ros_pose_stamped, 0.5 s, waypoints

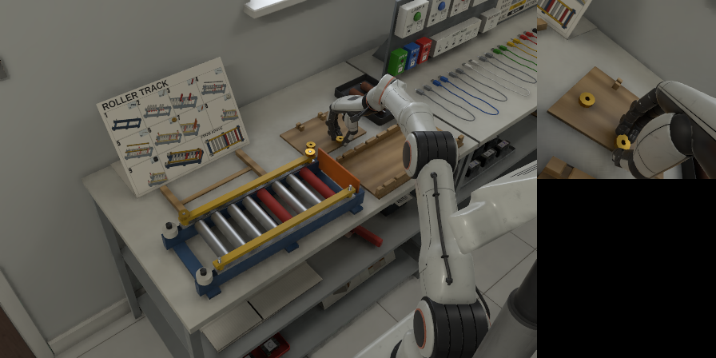R 785 -402 28, 4 0 -100, 100 1 4, 19, tips 22 46 177, 34 87 178, 8 85 178, -14 57 83, -30 57 75. Base. Camera -126 562 1106, 58 -42 -70, -59 -81 0
pose: {position: {x: 0.7850, y: -0.4024, z: 0.0282}, orientation: {x: 0.703, y: 0.711, z: 0.014, w: 0.015}}
gripper: {position: 0.0189}
thumb: {thumb_x: 0.0219, thumb_y: 0.0459, thumb_z: 0.1766}
index: {index_x: 0.0339, index_y: 0.0866, index_z: 0.1781}
middle: {middle_x: 0.0083, middle_y: 0.0854, middle_z: 0.1781}
ring: {ring_x: -0.0136, ring_y: 0.0574, ring_z: 0.0834}
little: {little_x: -0.0303, little_y: 0.0575, little_z: 0.0754}
base: {forward: 0.0000, left: 0.0000, turn_left: 0.000}

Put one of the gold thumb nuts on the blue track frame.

pose: {position: {x: 0.7843, y: -0.4022, z: 0.0349}, orientation: {x: 0.703, y: 0.711, z: 0.012, w: 0.013}}
gripper: {position: 0.0039}
thumb: {thumb_x: 0.0225, thumb_y: 0.0600, thumb_z: 0.1722}
index: {index_x: 0.0326, index_y: 0.0793, index_z: 0.1761}
middle: {middle_x: 0.0081, middle_y: 0.0773, middle_z: 0.1751}
ring: {ring_x: -0.0142, ring_y: 0.0600, ring_z: 0.0802}
little: {little_x: -0.0307, little_y: 0.0592, little_z: 0.0717}
base: {forward: 0.0000, left: -0.0001, turn_left: 0.000}
